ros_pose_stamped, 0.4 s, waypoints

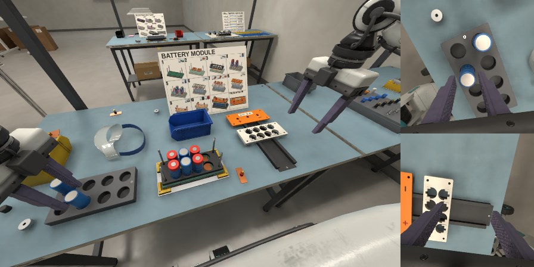R 379 -443 150, 0 0 -100, -100 0 0, 92. L 360 257 86, 0 0 -100, 96 -27 0, 42. Base. Camera 148 -23 426, 68 -20 -71, -28 -96 0
right_pose: {position: {x: 0.3788, y: -0.4432, z: 0.1504}, orientation: {x: 0.706, y: -0.709, z: 0.000, w: 0.001}}
right_gripper: {position: 0.0917}
left_pose: {position: {x: 0.3602, y: 0.2573, z: 0.0863}, orientation: {x: 0.796, y: 0.606, z: -0.001, w: 0.000}}
left_gripper: {position: 0.0423}
base: {forward: 0.0000, left: 0.0000, turn_left: 0.000}

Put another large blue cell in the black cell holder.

right_pose: {position: {x: 0.3788, y: -0.4434, z: 0.1504}, orientation: {x: 0.706, y: -0.709, z: 0.000, w: 0.000}}
left_pose: {position: {x: 0.3599, y: 0.2576, z: 0.0690}, orientation: {x: 0.795, y: 0.606, z: 0.000, w: 0.001}}
base: {forward: -0.0001, left: 0.0001, turn_left: 0.000}
